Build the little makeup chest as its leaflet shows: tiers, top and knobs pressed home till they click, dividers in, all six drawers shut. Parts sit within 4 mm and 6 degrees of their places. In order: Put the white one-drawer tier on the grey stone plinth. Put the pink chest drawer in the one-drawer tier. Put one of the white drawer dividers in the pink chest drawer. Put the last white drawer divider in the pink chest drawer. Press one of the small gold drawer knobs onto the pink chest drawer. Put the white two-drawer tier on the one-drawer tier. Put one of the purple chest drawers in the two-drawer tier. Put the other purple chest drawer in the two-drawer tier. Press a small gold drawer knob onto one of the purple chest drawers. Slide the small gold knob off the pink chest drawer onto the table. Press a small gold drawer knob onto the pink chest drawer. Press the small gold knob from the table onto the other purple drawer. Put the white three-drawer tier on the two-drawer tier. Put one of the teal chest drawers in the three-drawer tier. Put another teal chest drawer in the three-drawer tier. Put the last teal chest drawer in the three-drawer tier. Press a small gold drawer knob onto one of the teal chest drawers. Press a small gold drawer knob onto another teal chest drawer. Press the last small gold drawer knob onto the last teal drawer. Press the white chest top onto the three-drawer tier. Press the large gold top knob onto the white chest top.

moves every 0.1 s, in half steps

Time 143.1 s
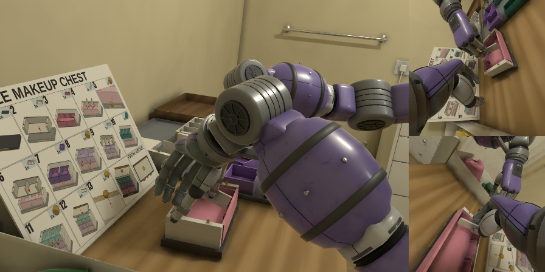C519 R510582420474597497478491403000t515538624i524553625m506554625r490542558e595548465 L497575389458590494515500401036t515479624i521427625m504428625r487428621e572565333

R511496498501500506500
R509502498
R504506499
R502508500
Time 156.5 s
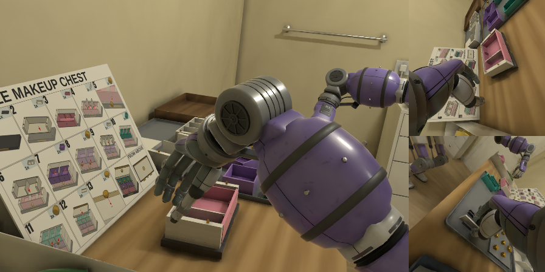C519 R591601542472596508471500404013t515532624i524559625m507561625r490540566e665548518 L497576389458590494515500401036t515479624i521427625m504428625r487428621e572565333

Rt500504500i500496500m500496500
Rt500504500i500496500m500496500
Rt500504500i500496500m500496500
Rt500504500i500495500m500495500
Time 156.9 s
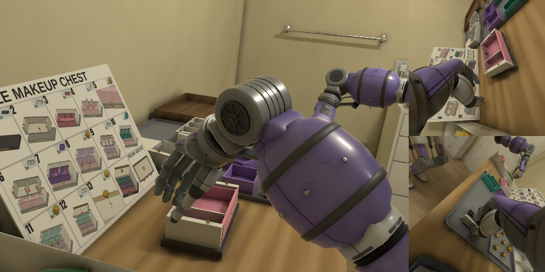C519 R591600542472596508471500404004t515537624i524555625m507556625r490540566e665548518 L497575389458590494515500401036t515479624i521427625m504428625r487428621e572565333

Rt500501500i499501500m500495500
Rt500502499i499498499m500500499
Rt500507497i499497498m499499498r500500499
Rt501512496i499494498m499498498r500500497
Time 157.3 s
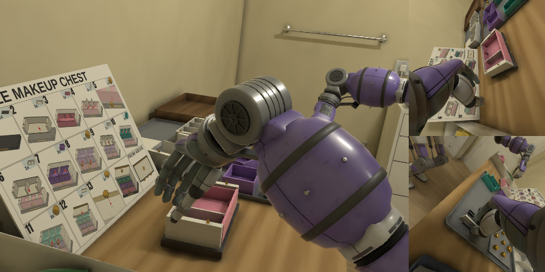C519 R591600542472596508471500404001t515538624i524554625m507554625r490540566e665548518 L497575389458590494515500401036t515479624i521427625m504428625r487428621e572565333

Rm499496498
Ri498494498m500495498r500500497
Rr500500497
R500496500
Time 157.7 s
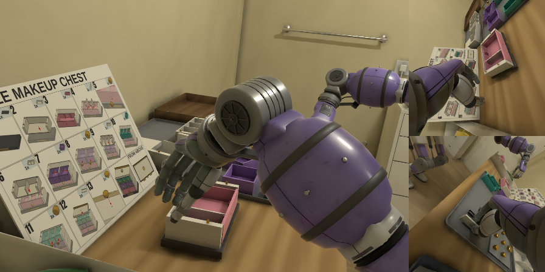C519 R591600542472596508471500404000t515539624i523554625m506554625r490540562e665548518 L497575389458590494515500401036t515479624i521427625m504428625r487428621e572565333

R500492500r500500497
R500488500
R500484500r500501497
R500480500
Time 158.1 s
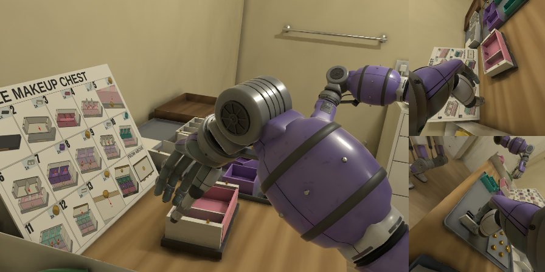C519 R591598542472596508471500404000t515539624i523554625m506554625r490540559e666547519 L497575389458590494515500401036t515479624i521427625m504428625r487428621e572565333

R500478500
R500472498r500501499
R499464496
R496462493
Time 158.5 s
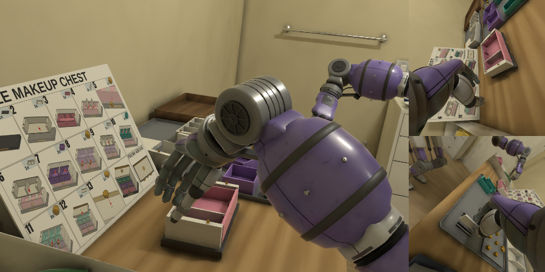C519 R591592542472596508471500404000t515539624i523554625m506554625r490542557e667545519 L497575389458590494515500401036t515479624i521427625m504428625r487428621e572565333

R493464488r500501499
R487470478
R479476466
R470482452
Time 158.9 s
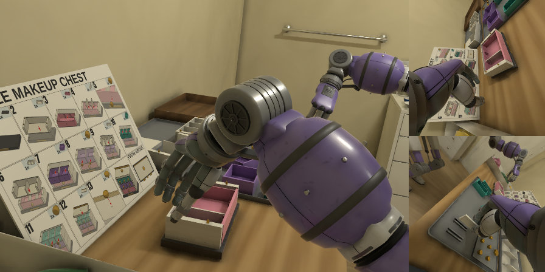C519 R588585537472596509471500404000t515539624i523554625m506554625r490543556e667544519 L497575389458590494515500401036t515479624i521427625m504428625r487428621e572565333

R464488440
R463490436
R463490436498498500500e488502499
R461490436
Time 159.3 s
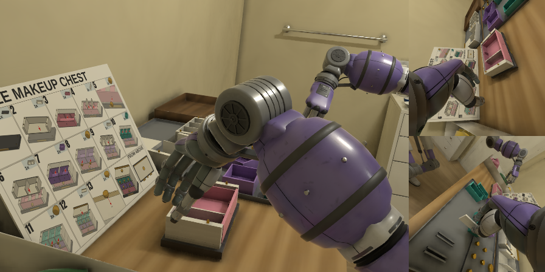C519 R581583524472596508471500404000t515539624i523554625m506554625r490543556e665545519 L497576389458590494515500401036t515479624i521427625m504428625r487428621e572565333

R460490433
R460492433
R460494435500498502500
R459494437
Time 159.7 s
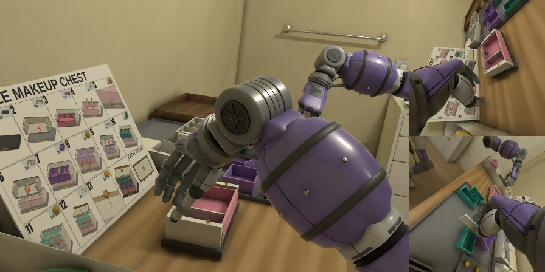C519 R572581510472596508472500404000t515539624i523554625m507554625r490543556e659547518 L497575389458590494515500401036t515479624i521427625m504428625r487428621e572565333

R458494435
R456496434
R454496434500498500500
R456496434t500509497r500501500
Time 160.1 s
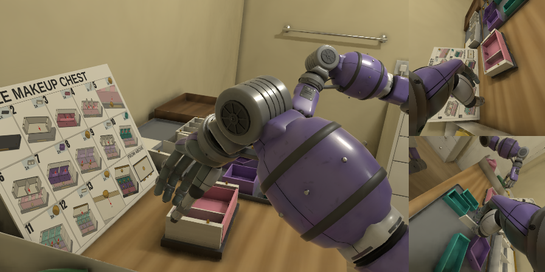C519 R562580496472596507473500404000t515539624i523554625m507554625r490543556e649551516 L497575389458590494515500401036t515479624i521427625m504428625r487428621e572565333

R457496437
R456498434500498502500e451506480
R456500434
R452500433500498500500
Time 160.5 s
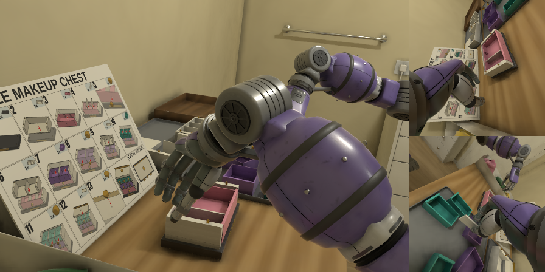C519 R553580482472596507474500403000t515539624i523553625m507554625r490544556e639553511 L497575389458590494515500401036t515479624i521427625m504428625r487428621e572565333

R449502435500498500500
R450502433
R451500435500498502500
R454500434
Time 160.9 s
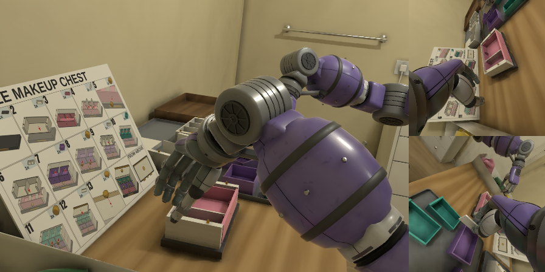C519 R542580468472596507475500403000t515539624i523553625m507554625r490544556e626555504 L497576389458590494515500401036t515479624i521427625m504428625r487428621e572565333

R454498434500498500500
R453500436
R453500438500498502500
R453502436
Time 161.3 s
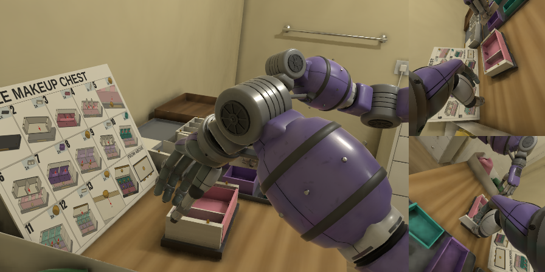C519 R532580454472596506477499403000t515539624i523553625m507554625r490544556e615554495 L497575389458590494515500401036t515479624i521427625m504428625r487428621e572565333

R455502438501498502500e453486454
R457502445
R461502454500498500500
R468506462
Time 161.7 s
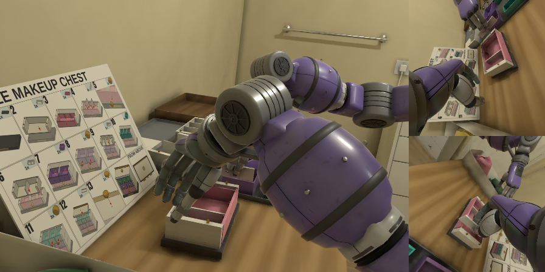C519 R522581442472596506478500402000t515539624i523553625m507554625r490544556e605552485 L497575389458590494515500401036t515479624i521427625m504428625r487428621e572564333

R472508469
R475510474
R476510478
R478512481
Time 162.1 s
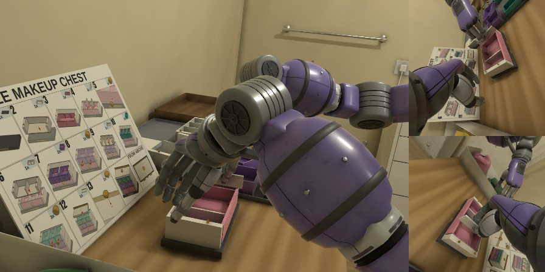C519 R517583436472596506478500402000t515539624i523553625m507554625r490544556e601551478 L497575389458590494515500401036t515479624i521427625m504428625r487428621e572564333

R480512481
R483510484
R488506489
R495502495
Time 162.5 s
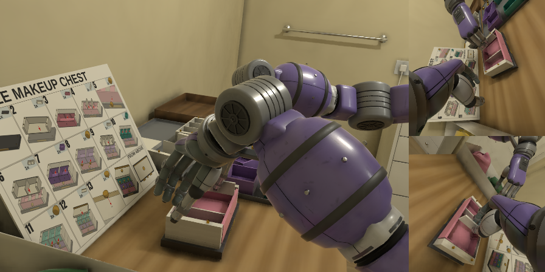C519 R513585433472596506478500402000t515539624i523553625m507554625r490544556e598550473 L497575389458590494515500401036t515479624i521427625m504428625r487428621e572564333

hold
hold
R498502501498500501500
R496504501494500501500
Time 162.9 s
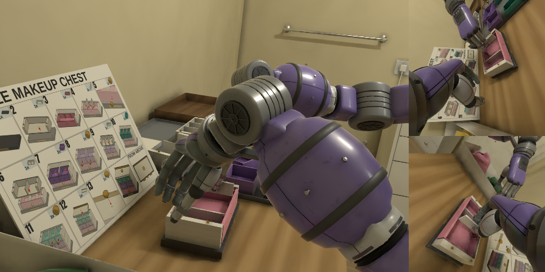C519 R512585433471596505478498402000t515539624i523553625m507554625r490544556e598550473 L497575389458590494515500401036t515479624i521427625m504428625r487428621e572564333

R495504503492500500500
R495504503490500500500
R496504501492500500500
R496504501494502499500
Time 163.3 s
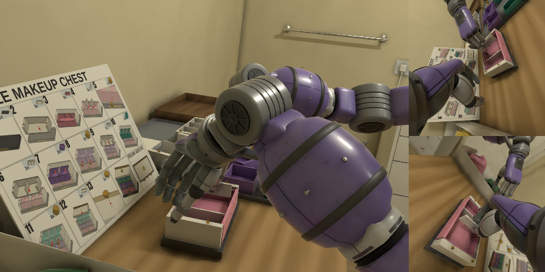C519 R511586433471596499478492403000t515539624i523553625m507554625r490544556e598551472 L497575389458590494515500401036t515479624i521427625m504428625r487428621e572564333

R498504501496500499500
R500504502
R500506500
R500506500
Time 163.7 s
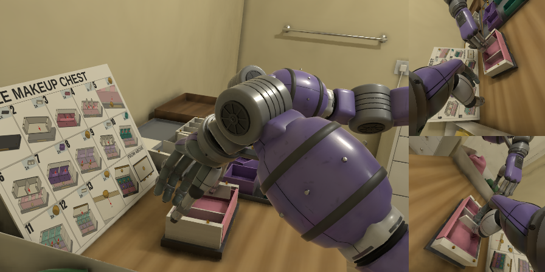C519 R511587433472596497478491403000t515539624i523553625m507554625r490544556e598551472 L497575389458590494515500401036t515479624i521427625m504428625r487428621e572564333

hold
hold
hold
R502500500500502500500
hold
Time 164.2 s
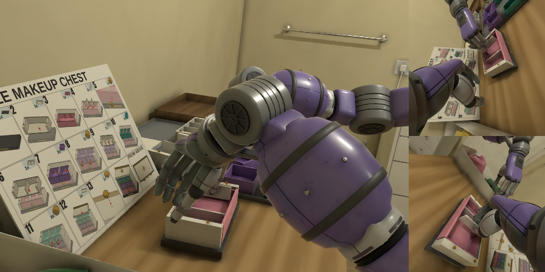C519 R512587433472596498478491403000t515539624i523553625m507554625r490544556e598552472 L497575389458590494515500401036t515479624i521427625m504428625r487428621e572564333

R503502503
R504502501
R502504500
hold
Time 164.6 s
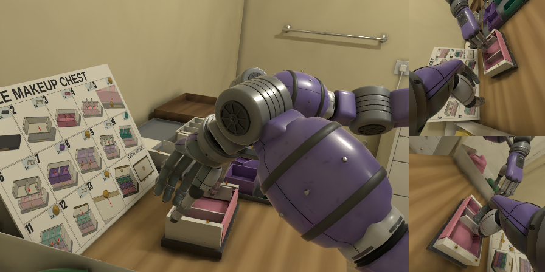C519 R512588434472596498477491403000t515539624i523553625m507554625r490544556e599552473 L497575389458590494515500401036t515479624i521427625m504428625r487428621e572564333

R500504500
R500504500
hold
hold
hold
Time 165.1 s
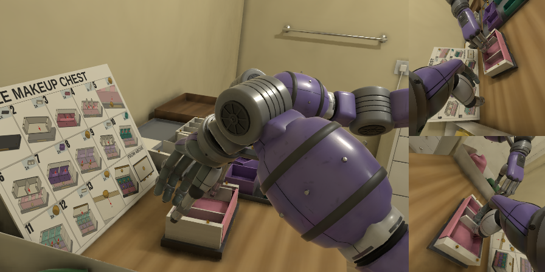C519 R512588434472596498477491403000t515539624i523553625m507554625r490544556e599553472 L497575389458590494515500401036t515479624i521427625m504428625r487428621e572564333

R500502498500502498500
hold
R500504500500502500500
R500504500
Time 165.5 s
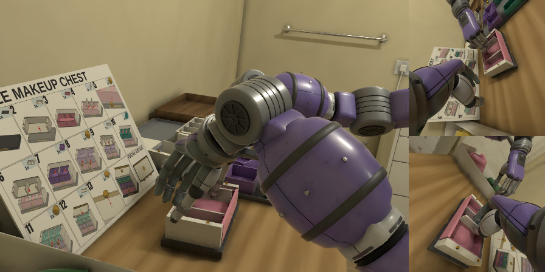C519 R512589434472596498476491403000t515539624i523553625m507554625r490544556e599553472 L497575389458590494515500401036t515479624i521427625m504428625r487428621e572564333

R500506500
R498506500
R498506500
R500504500
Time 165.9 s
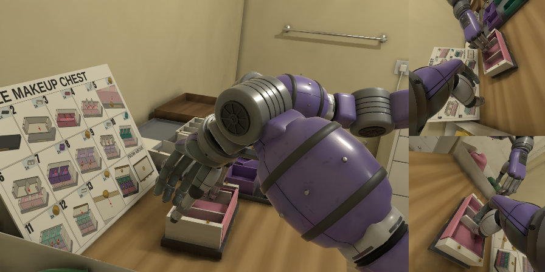C519 R512590433472596498476491403000t515539624i523553625m507554625r490544556e599553472 L497575389458590494515500401036t515479624i521427625m504428625r487428621e572564333

R500502500
hold
hold
hold
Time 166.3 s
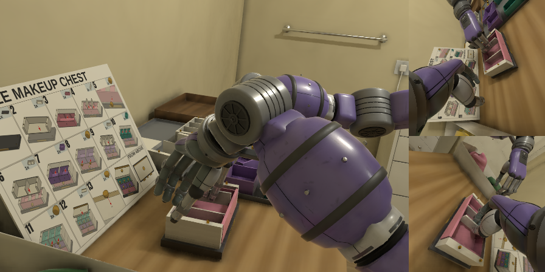C519 R512590433472596498476491403000t515539624i523553625m507554625r490544556e599554472 L497575389458590494515500401036t515479624i521427625m504428625r487428621e572564333

R500506500
R500512498
R500514498
R500512500
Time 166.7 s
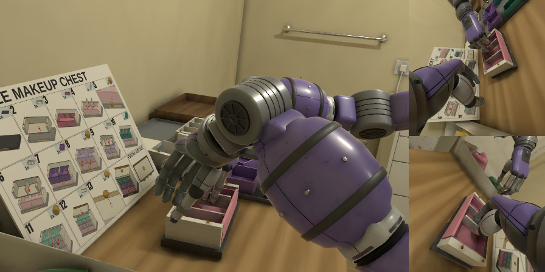C519 R512593433472596498476491403000t515539624i523553625m506554625r490544556e599554472 L497575389458590494515500401036t515479624i521427625m504428625r487428621e572564333

R500512500
R500512500
R500510500
R500510500
